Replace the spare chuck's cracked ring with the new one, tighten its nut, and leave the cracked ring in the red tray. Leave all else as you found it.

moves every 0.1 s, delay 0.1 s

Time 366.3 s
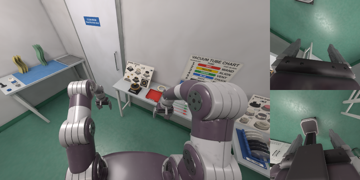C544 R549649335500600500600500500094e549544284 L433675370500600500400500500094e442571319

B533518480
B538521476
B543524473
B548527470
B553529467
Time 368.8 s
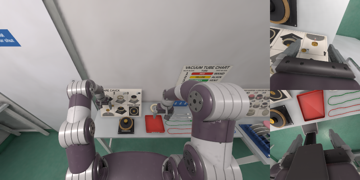C544 R549650333500600500600500500094e550544282 L433675368500600500400500500094e443570318

hold
hold
hold
R499501501500498500460 L501500500500503500460
R498509500500486500460 L510501495500516500460
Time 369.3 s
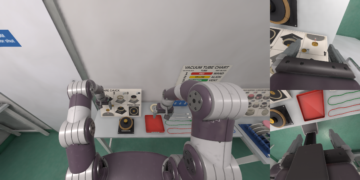C544 R549650334500600500600500500094e549544284 L433675369500600500400500501094e443571319

R496517500500474500460 L520503490500532500460
R496522500500467500478 L526503487500542500500
R495523500500464500500 L528503487500546500500
R494523501501463500500 L529503486500547500500
R494524501501464500500 L530502485500547500500
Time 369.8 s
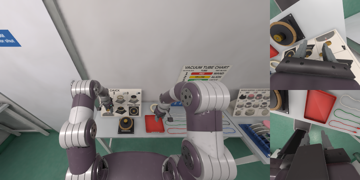C544 R546660335500600499585500552042e548548291 L445677364500600500423500563052e448569318

R495524501500464500500 L529504485500548500500
R495523501500463501500 L528505486500548499500
R494523502501463501500 L527505486499548499500
R494523502501464500500 L527505486500547500500
R494521502501467500500 L528505485500547500500
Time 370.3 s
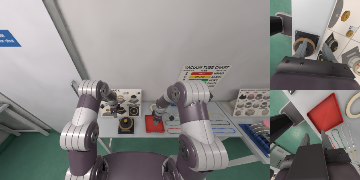C544 R543674336500600499532501595042e546555300 L460680357500600500502500600052e457567315

R495518501500471500500 L529504486500548499500
R497510501501483500500 L528503487500548499500
L526504488500547500500
L523504488500542500500
R500499498500500500500 L519503490500535499500
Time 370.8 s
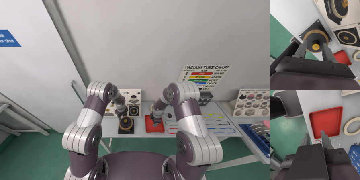C544 R542680337500600500499500600042e544560306 L477683350499600500583501555052e468567313

L511501494500520499500
hold
L500499500
hold
L500499499500500500500
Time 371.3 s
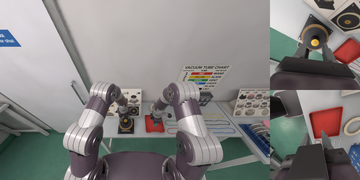C544 R542680337500600500499500600042e544560306 L480683349500600500592500539052e470567313

hold
hold
R500498498
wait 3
L501510497
L502521495
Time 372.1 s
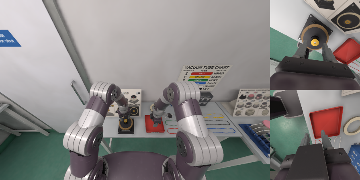C544 R542680337500600500499500600042e545560306 L480684349500600500592500539052e470568314

L501522496
L500517498
L500509499
hold
hold
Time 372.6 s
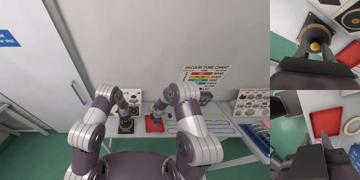C544 R542680337500600500499500600042e544560305 L480693347500600500592500539052e472574317

L500499499500500500460
L500499499500500500460
L500499499500500500460
L500499499500500500490
L500499499500500500490
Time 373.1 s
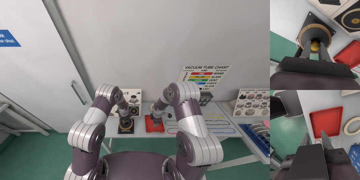C544 R542680337500600500499500600042e545560306 L480693347500600500592500539029e472573317

L500499499500500500490
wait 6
L500498498
hold
hold
hold
L500498498500477500500
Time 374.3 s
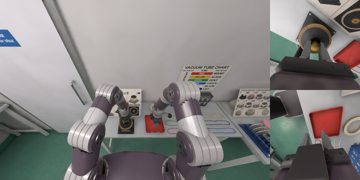C544 R542680337500600500499500600042e545560305 L480693347500600500592500539029e472573316

L500498498500454500500
L500498497500445500500
L500498497500445500500
L500498497500445500500
L499497497500445500500
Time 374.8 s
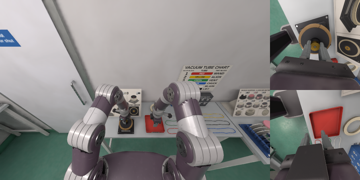C544 R542680337500600500499500600042e545560305 L480693347500600500532500595029e472573316

L499497497500445500500
L499497497500445500500
L499497497500446500500
L499497496500446500500
L499497496500445500500
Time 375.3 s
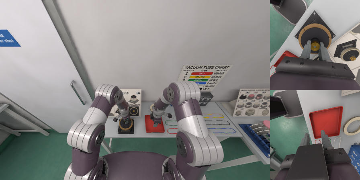C544 R542680337500600500499500600042e544560305 L480693347500600500436500577029e471573316

L499497496500445500500
L499497496500445500500
L499497496500445500500
L499497496500445500500
L500497496500445500500
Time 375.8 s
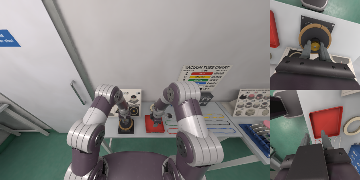C544 R542680336500600500499500600042e544560305 L480693347500600500401500485029e471573315

L500497496500446500500
L500497496500446500500
L500497496500445500500
L500497496500445500500
L500497496500445500500
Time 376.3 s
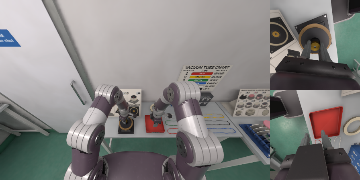C544 R542680336500600500499500600042e545560305 L480693347500600500461500408029e472573315

L500497496500445500500
L500497496500445500500
L500497496500446500500
L500497496500446500500
L500497496500449500500
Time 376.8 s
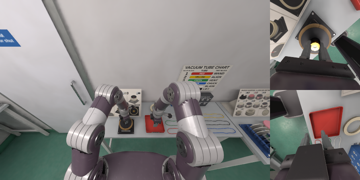C544 R542680337500600500499500600042e545560305 L480693347500600500566500425029e472573315

L499497497500468500500
L499497497500488500500
hold
hold
L500497497500502500515
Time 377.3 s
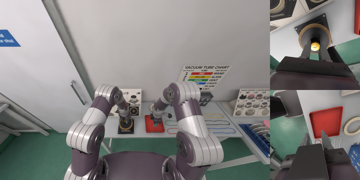C544 R542680337500600500499500600042e544560305 L480693347500600500585500447029e471573315

L500497497500507500512
L500497496500525500500
L500499498500545500500
L500500500500554500500
L500500501500555500500
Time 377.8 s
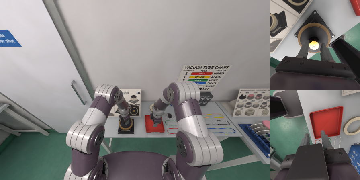C544 R542680337500600500499500600042e544560306 L480692347500600500542500409041e471573316

L500499500500555500500
L500499499500555500500
L499499498500556500500
L499499498500556500500
L500499499500555500500
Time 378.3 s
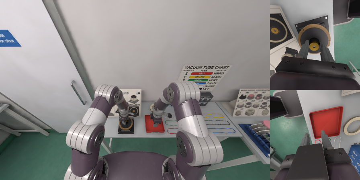C544 R542680337500600500499500600042e544560306 L480692347500600500442500419041e471573316

L500499500500555500500
L500499499499555500500
L500499499500555500500
L500499499500555500500
L500499499500556500500
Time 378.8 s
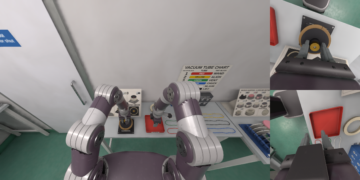C544 R542680337500600500499500600042e544560306 L480692347500600500400500509041e471573316

L500499499500556500500
L500499499500555500500
L500499499500555500500
L499499499500555500500
Re500500499 L499499499500555500500e501499504
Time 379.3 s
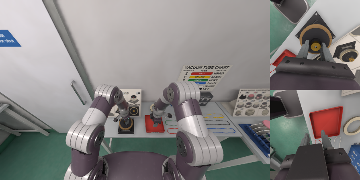C544 R542680337500600500499500600042e544560306 L480692347500600500449500586041e471573316

L500499499500556500500
L500500499500556500500
L500500499501555500500
L499499499501555500500
L499499499500555500500
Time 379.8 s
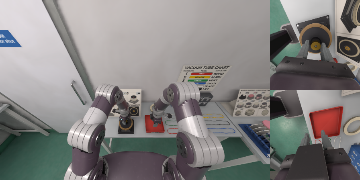C544 R542680337500600500499500600042e544561305 L480693347500600500549500587041e472573316

L500499499500555500500
L500499500500551500460
L500499499500531500500
L499499498500505500500
L499499498500476500500
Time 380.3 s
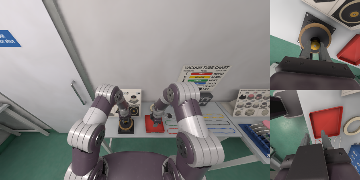C544 R542680337500600500499500600042e544561305 L480693347500600500596500528029e472573316

L499499498500455500500
L499499498500445500500
L499499498500443500500
L499499498500443500500
L499499497500444500500
